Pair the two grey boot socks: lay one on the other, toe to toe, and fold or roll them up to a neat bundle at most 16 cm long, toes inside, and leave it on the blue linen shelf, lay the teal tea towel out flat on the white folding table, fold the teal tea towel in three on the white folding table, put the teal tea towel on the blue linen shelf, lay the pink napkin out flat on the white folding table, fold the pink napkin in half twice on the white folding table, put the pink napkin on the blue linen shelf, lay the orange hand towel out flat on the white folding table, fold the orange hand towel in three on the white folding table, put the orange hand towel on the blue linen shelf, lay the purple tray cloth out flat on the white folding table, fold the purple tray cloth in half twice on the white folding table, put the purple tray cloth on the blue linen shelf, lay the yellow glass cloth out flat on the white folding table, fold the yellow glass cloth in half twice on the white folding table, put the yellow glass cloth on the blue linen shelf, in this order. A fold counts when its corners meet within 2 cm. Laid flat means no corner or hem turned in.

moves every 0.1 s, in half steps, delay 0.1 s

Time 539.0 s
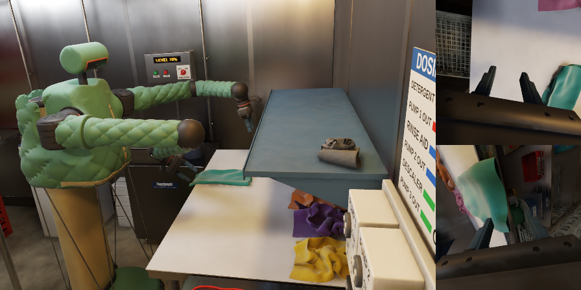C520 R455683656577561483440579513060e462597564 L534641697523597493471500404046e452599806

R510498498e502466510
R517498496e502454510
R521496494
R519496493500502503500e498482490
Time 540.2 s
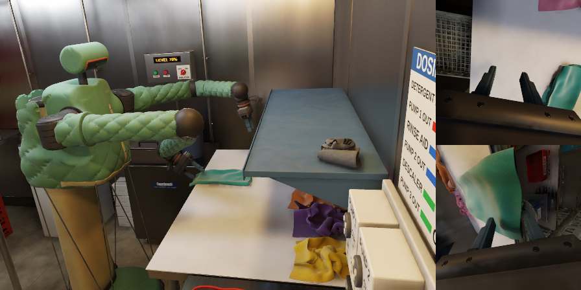C520 R465682654576562482439578514045e462586562 L534641697523597493471500404046e451599806

R494492500500500500493
R493494502
R493494502500500500490
R494494500500500500490
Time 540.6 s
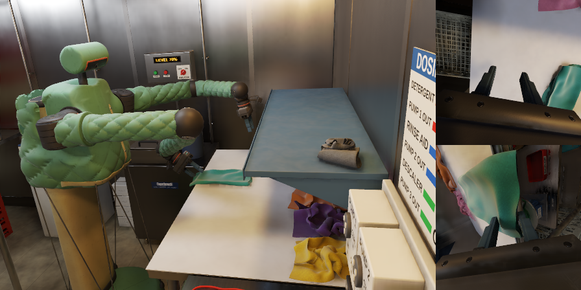C520 R464681654576562482439578514029e462586562 L534641697523597493471500404046e452599806

R494494500500500500492
hold
R497496500500500500493
R498494499
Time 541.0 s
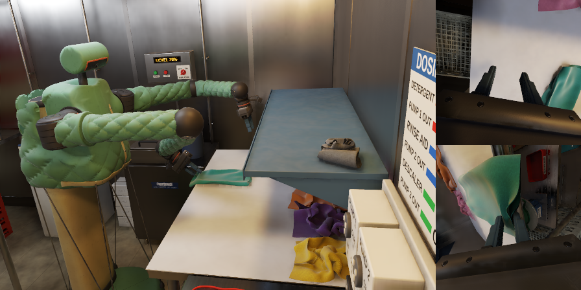C520 R463681654576562482439578514016e462586563 L534641697523597493471500404046e452599806

R497496497500500500492
hold
R497498497500500500504
R496496499
